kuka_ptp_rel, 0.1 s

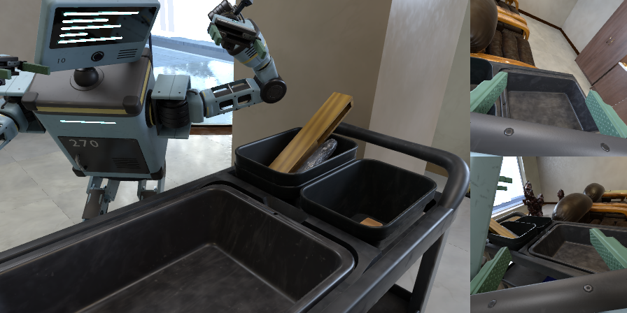R joints 101 11 -9 131 -100 84 12, 395 -38 1188, 24 97 -7, 97 -23 10, 110. L joints 105 110 0 127 92 -84 -120, 324 465 1252, 93 26 -28, 33 -90 28, 110. Torso joints 279. Camera 1268 477 1372, -92 -2 -40, -3 100 3

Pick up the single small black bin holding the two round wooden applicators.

L: PTP_REL {A1 -6.24, A2 1.23, A3 1.45, A4 -3.78, A5 -0.26, A6 0.41, A7 -2.05}
L: GRIP(101.0)
